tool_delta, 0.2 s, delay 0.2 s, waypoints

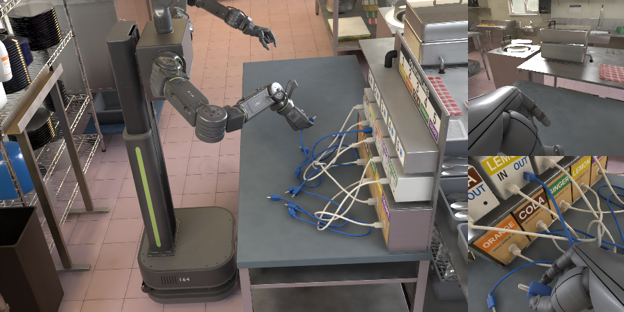R 183 1018 1722, 46 61 64, 45 46 -77, 6, tips 14 25 105, 14 49 106, 6 38 52, -8 37 47, -18 35 43. L 80 949 2282, 41 76 -50, -78 0 -63, 17, tips 13 -19 104, 13 -60 105, 5 -37 62, -8 -34 56, -18 -33 50. Base. Camera 1178, -5 55 83, 100 9 0

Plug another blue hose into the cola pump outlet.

R539515484479515524494t503516495i501485494m500500501r500500500l501499501 L500500500t500500500i500501500m500500500r500500500l500500501 B500500500
